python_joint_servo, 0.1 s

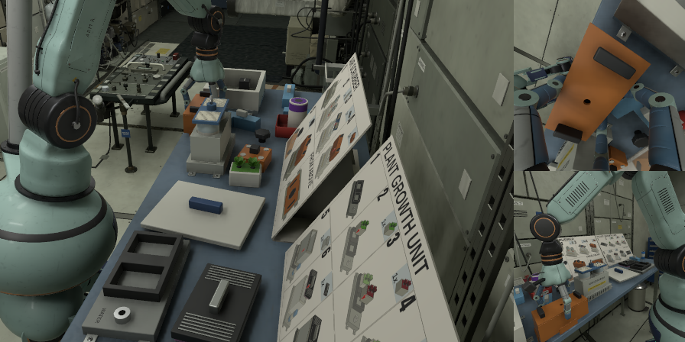R joints -21 8 114 -6 47 62, 375 145 54, 0 0 -100, 80 -60 0, 76, tips 0 -59 147, 31 24 145, -31 23 145. Torso joints 145. Base. Camera -132 -975 573, 45 74 -51, 87 -50 3
arm.servo_j([-0.368, 0.143, 1.989, -0.101, 0.824, 1.076])
arm.gripper.move(0.076)
arm.move_thumb(0.000, -0.059, 0.147)
arm.move_index(0.031, 0.024, 0.145)
arm.move_middle(-0.031, 0.023, 0.145)
torso.move(0.145)
base.move(0.000, 0.000, 0.000)

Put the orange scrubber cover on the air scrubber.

arm.servo_j([-0.370, 0.125, 1.978, -0.099, 0.853, 1.074])
arm.gripper.move(0.061)
arm.move_thumb(0.000, -0.039, 0.146)
arm.move_index(0.025, 0.011, 0.143)
arm.move_middle(-0.025, 0.010, 0.143)
